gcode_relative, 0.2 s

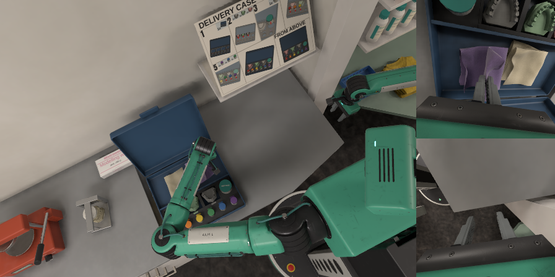R 417 -240 106, 0 14 -99, 100 0 0, 45. L 502 404 79, 6 24 -97, 0 97 24, 5. Base. Camera 56 383 1365, 39 -5 -92, -43 -89 -14

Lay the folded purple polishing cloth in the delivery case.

T2 G91 G1 X1.0 Y-11.9 Z-10.2 A3.1 B0.1 C0.0 S0.0
